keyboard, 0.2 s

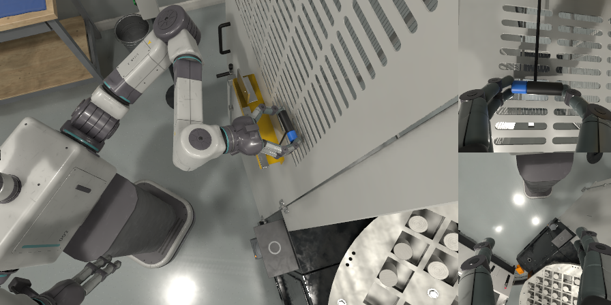R -278 613 -106, 0 100 0, 49 0 87, 126, tips 0 -75 146, 12 74 147, -12 74 147. L 134 642 260, 88 36 31, -34 1 94, 74, tips 0 49 145, 12 -41 147, -12 -41 146. Camera 1270, -1 96 30, 100 1 0

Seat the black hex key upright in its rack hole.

L> f12 x15
